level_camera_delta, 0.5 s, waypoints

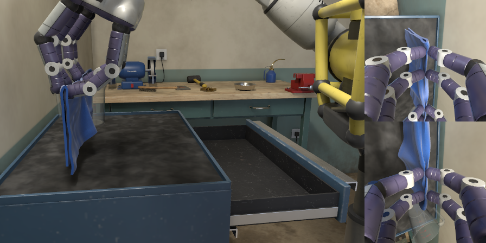R -248 90 845, -42 91 -6, -90 -43 -12, 2, tips 29 -15 231, 29 13 231, -29 14 231, -29 -13 231. L -221 89 653, -42 91 -5, -90 -42 -12, 1, tips 29 16 232, 29 -11 230, -29 -13 231, -29 13 231. Camera 1242, 0 24 97, 100 0 0

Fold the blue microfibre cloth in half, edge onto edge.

R532535504501500499498t500522489i500468482m500466483r500532484 L532536504500500499499t500477489i500530485m500532484r500468483
